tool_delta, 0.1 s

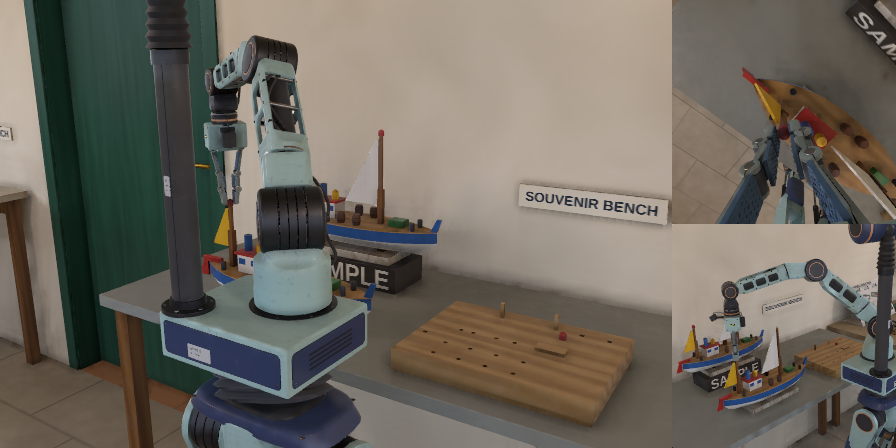R -269 376 1664, 1 100 1, 94 -2 34, 15. Base. Camera 609, 0 26 97, 100 1 0

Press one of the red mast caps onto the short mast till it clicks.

R501501502500500504515 B500500500
